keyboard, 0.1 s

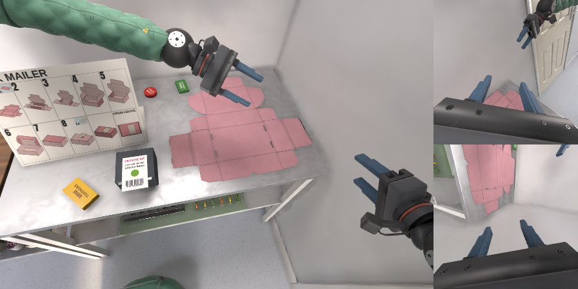R 354 412 209, -9 47 88, -34 -84 42, 60. L 111 367 406, 90 30 -30, -42 54 -73, 60. Base. Camera 689, 5 84 55, 100 -6 0

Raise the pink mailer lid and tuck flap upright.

R> a6 f6 w11 k3 e2 j5 x3 L> a3 f3 w3 k5 q5 j2 x3
